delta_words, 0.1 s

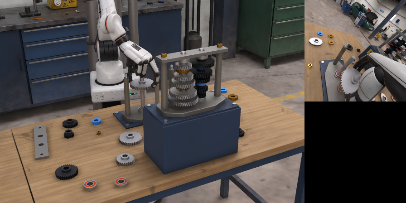R -63 696 1705, -1 100 0, 91 1 -41, 100, tips 21 7 177, 33 127 179, 9 128 178, -15 61 79, -32 60 72. Base. Camera 1676, -1 43 91, 100 2 0

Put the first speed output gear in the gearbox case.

R down 3 away 1 close 15t502538496i498481500m500480498r500500500l501500500 B500500500
